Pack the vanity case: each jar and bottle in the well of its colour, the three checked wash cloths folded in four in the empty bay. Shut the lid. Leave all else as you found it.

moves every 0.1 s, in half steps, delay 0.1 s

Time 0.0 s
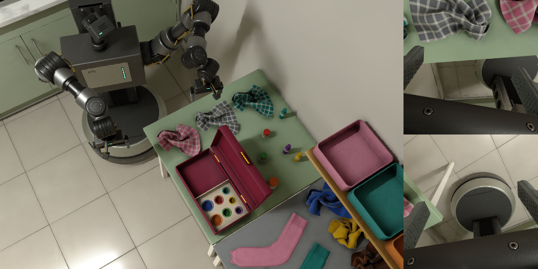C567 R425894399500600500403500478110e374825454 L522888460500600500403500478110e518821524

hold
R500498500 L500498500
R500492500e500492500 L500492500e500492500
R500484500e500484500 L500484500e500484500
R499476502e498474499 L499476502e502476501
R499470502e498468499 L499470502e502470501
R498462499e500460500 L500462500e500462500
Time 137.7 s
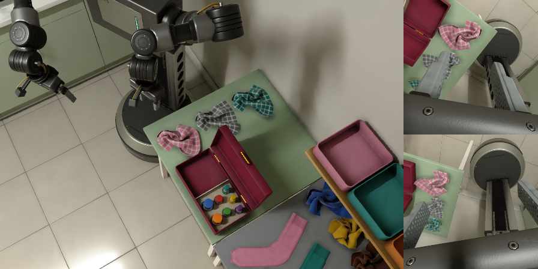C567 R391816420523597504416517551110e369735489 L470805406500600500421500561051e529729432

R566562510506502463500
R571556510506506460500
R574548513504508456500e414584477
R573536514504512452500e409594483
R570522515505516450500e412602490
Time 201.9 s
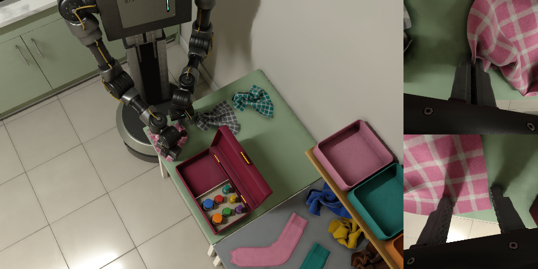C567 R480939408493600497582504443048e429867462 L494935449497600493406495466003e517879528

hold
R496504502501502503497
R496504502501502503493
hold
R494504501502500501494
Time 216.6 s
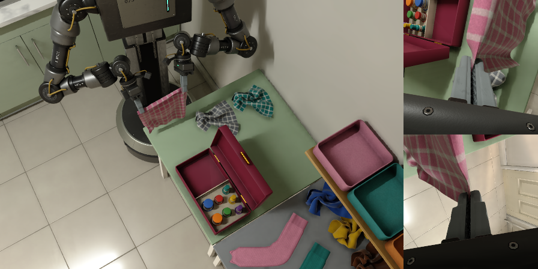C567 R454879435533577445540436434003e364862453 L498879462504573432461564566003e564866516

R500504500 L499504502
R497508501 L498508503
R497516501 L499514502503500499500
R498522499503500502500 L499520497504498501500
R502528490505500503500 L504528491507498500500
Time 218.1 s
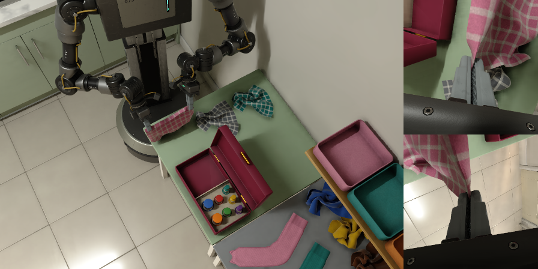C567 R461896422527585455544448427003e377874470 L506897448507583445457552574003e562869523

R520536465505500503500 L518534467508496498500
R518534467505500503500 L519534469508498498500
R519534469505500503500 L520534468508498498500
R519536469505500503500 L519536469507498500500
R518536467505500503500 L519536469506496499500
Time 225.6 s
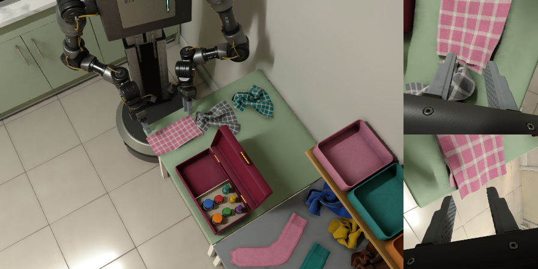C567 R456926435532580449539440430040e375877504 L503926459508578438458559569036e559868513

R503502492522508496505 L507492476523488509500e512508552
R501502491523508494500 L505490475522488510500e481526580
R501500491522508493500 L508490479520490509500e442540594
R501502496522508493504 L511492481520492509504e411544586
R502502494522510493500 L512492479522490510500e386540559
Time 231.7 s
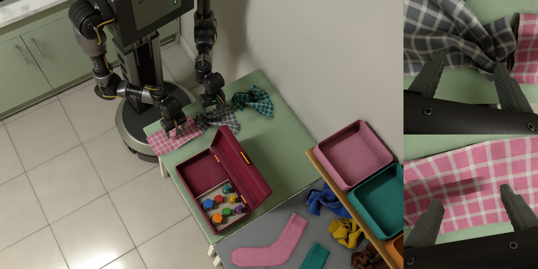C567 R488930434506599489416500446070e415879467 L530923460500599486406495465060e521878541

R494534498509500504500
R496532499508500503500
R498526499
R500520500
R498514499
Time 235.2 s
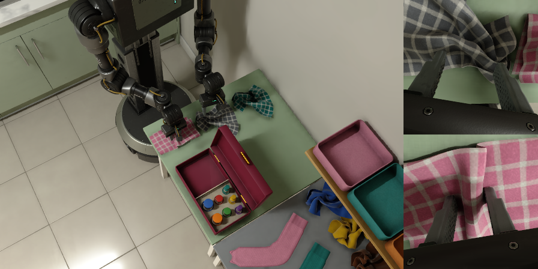C567 R487939433503600495416500446035e422879475 L530923460500599486406495465060e521878541

hold
hold
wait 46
R500506500502502501494
hold
R499504502500500500500
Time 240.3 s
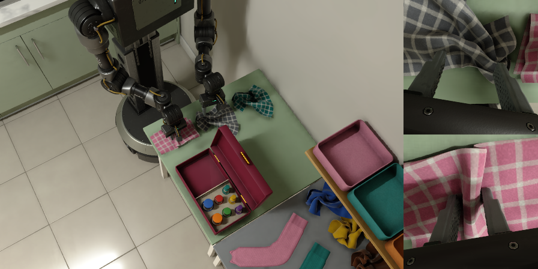C567 R488939433503600496415500447024e422879475 L530923460500599486406495465060e521878541

hold
R497504501500500500494
hold
hold
R500506500500500500497
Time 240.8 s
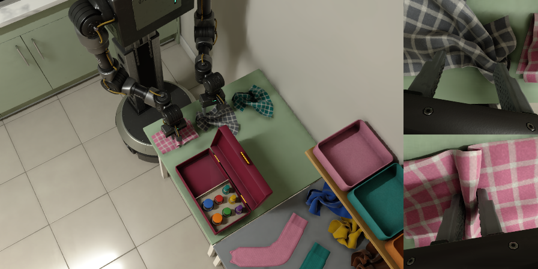C567 R487939433503600496415500447018e422879475 L530923460500599486406495465060e521878541

hold
hold
R499504502500500500496
hold
hold
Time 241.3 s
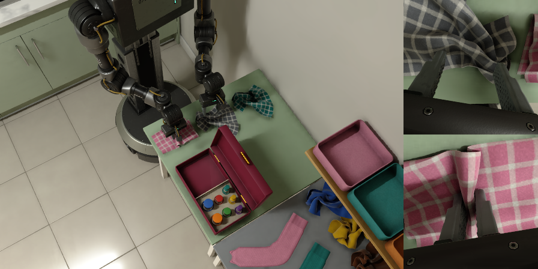C567 R487939433503600496416500446013e422879475 L530923460500599486406495465060e521878541

hold
R498506499500500500495
hold
hold
hold
hold
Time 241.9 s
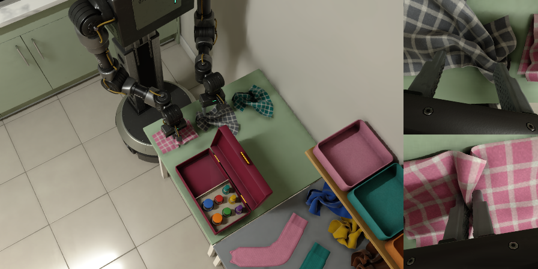C567 R487939433503600496416501446007e422879475 L530923460500599486406495465060e521878541

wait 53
R500502500
R500496500497500501500
R499488497497498498495
R501478496495496497500
R501468498495496494500
R502462497493494493500
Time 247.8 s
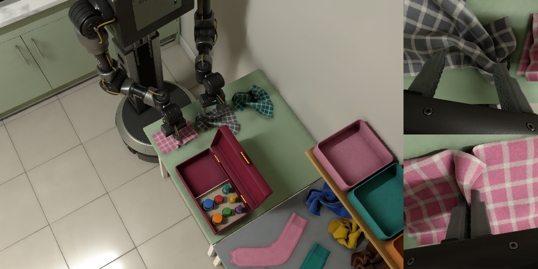C567 R488937433504600494416500445003e420879474 L530923460500599486406495465060e521878541

R503460495492492494500
R503460492491490496500
R504462491491484496500
R507462490491480496500
R507464490491474499500
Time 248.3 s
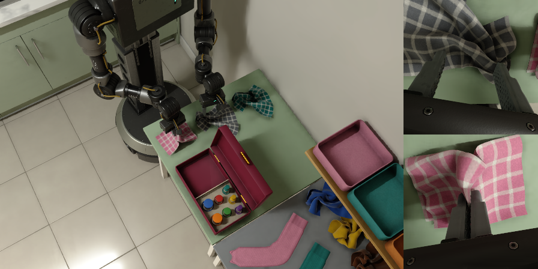C567 R488928432509599487420500440003e414879468 L530923460500599486406495465060e521878541

R508466489490470500500
R509470487490466500500
R509470487490466500500
R509470487490464500500
R509470487490464500500
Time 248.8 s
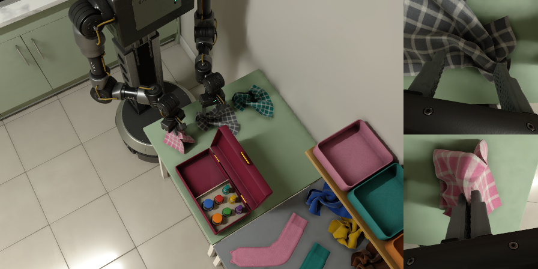C567 R490918428515597481441494420003e411878462 L530923460500599486406495465060e521878541

R509470487491464499500
R509472487492466502500
R511476488492466504500
R512480486494464505500
R513484485494464508500
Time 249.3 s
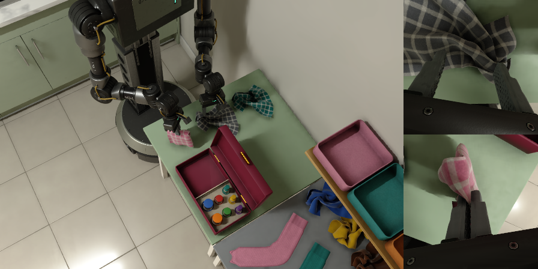C567 R493911425520596479469486406003e412878463 L530923460500599486406495465060e521878541

R512488486495466511500
R511488484494466513500
R511488484494464513500
R511488484492464511500
R511488484492466511500
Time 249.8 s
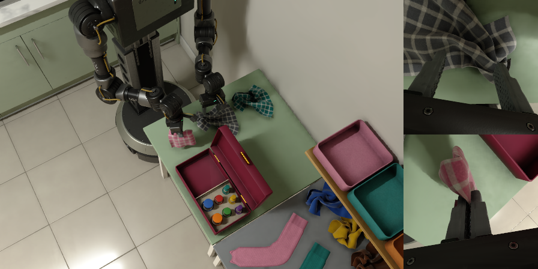C567 R496907421517597480501480402003e419878461 L530923460500599486406495465060e521878541

R511488484493468510500
R511488484492466509500
R511488484490466508500
R511488484490468508500
R510490485491474506500
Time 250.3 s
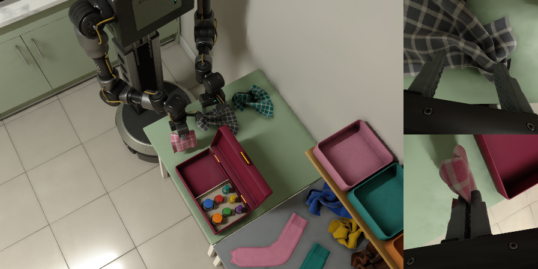C567 R499904417515596478532474409003e423876458 L530923460500599486406495465060e521878541

R508492489492478504500
R506494492495484504500
R503496495496490502500
hold
hold
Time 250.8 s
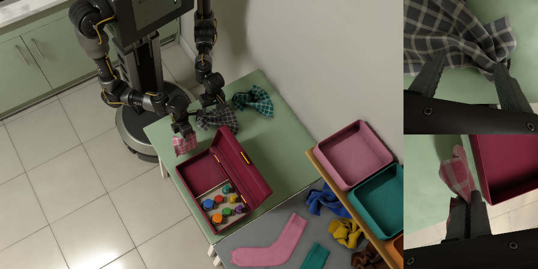C567 R501903414515596475549471418003e425876456 L530923460500599486406495465060e521878541

hold
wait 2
R501502498
R503504495502500501500
R507510493
R510514490502500501500
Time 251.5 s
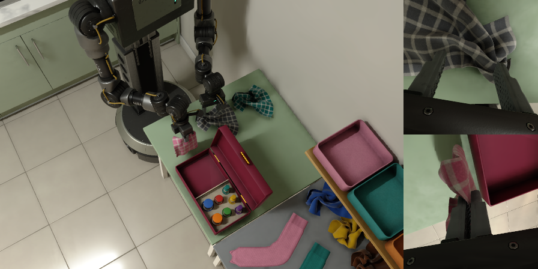C567 R501903413515596475549471418003e425876456 L530923460500599486406495465060e521878541

R511520484502500501500
R514522480503500502500
R516524477
R518522474502500501500
R519520472502500501500
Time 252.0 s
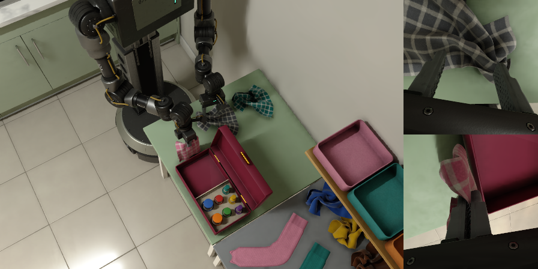C567 R504908409513596477549474417003e430875456 L530923460500599486406495465060e521878541

R519516472503500502500
R519514469
R519514469502500501500
R519512469
R521514470502500501500
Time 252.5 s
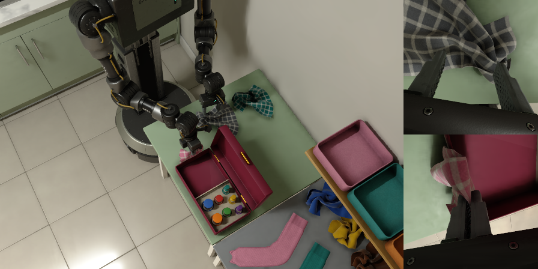C567 R509913402512597479550476417003e437872453 L530923460500599486406495465060e521878541

R519516469
R519518469502500501500
R518518471
R518520471
R517522473
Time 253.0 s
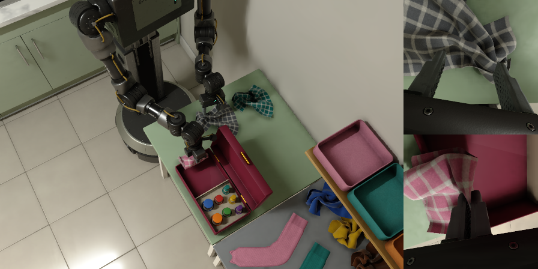C567 R514917394511598481550478416003e444868449 L530923460500599486406495465060e521878541

R517522473500498500500
R517522473
R518522471502500501500
R517522473e533476484
R517522473
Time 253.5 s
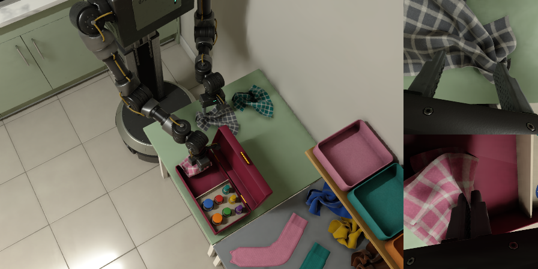C567 R518923386510598482550479416003e451863443 L530923460500599486406495465060e521878541

R515524474498500499500
R515524474497500498500
R514526476497500498500
R513524478497500498500
R511522481
